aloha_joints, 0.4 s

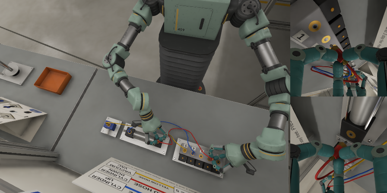R joints 69 22 -71 84 -139 68 59, 659 -2 102, 46 46 -76, -87 39 -29, 11, tips 0 -17 132, 8 5 131, -12 7 132. L joints 61 41 -49 68 114 -83 -138, 661 253 104, 33 -56 -76, 94 16 29, 11, tips 0 16 132, 10 -5 132, -12 -8 133. Torso joints 401. Base. Camera 762 56 883, -36 -23 -90, -33 94 -11
[1.065, 0.711, -0.848, 1.182, 1.984, -1.451, -2.414, 0.08, 0.000, 0.016, 0.132, 0.010, -0.005, 0.132, -0.012, -0.008, 0.133, 1.202, 0.386, -1.243, 1.458, -2.419, 1.184, 1.026, 0.07, 0.000, -0.017, 0.132, 0.008, 0.005, 0.131, -0.012, 0.007, 0.132, 0.401, 0.000, 0.000, 0.000]

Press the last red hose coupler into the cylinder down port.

[1.052, 0.710, -0.843, 1.183, 1.980, -1.442, -2.434, 0.00, 0.000, 0.012, 0.130, 0.010, -0.005, 0.133, -0.007, -0.001, 0.128, 1.194, 0.391, -1.248, 1.463, -2.423, 1.167, 1.011, 0.00, 0.000, -0.013, 0.129, 0.008, 0.005, 0.132, -0.008, 0.002, 0.127, 0.401, 0.000, 0.000, 0.000]
